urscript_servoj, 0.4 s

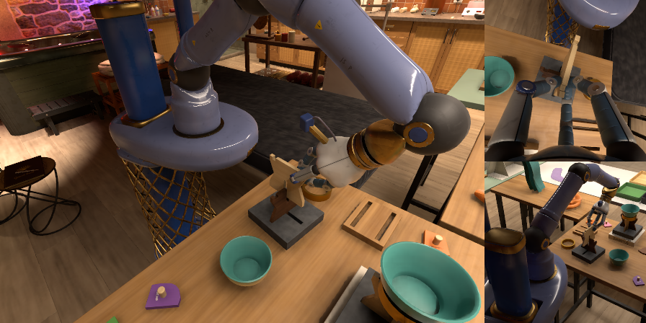R joints 19 50 0 74 0 100 -79, 434 -132 153, -65 22 -72, 45 88 -13, 2, tips 0 -14 146, 7 3 146, -3 5 144. Torso joints 584. Base. Camera 544 -535 488, -43 69 -59, 87 50 -5
servoj([0.3341, 0.8674, -0.0010, 1.2926, -0.0062, 1.7432, -1.3830])
rq_move(251)
set_thumb([0.000, -0.014, 0.146])
set_index([0.007, 0.003, 0.146])
set_middle([-0.003, 0.005, 0.144])
set_torso([0.584])
set_base([0.000, 0.000, 0.0000])

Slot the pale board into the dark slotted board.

servoj([0.3345, 0.8952, 0.0003, 1.2912, -0.0068, 1.7155, -1.3817])
rq_move(240)
set_thumb([-0.002, 0.007, 0.133])
set_index([-0.008, -0.012, 0.133])
set_middle([0.014, -0.007, 0.130])
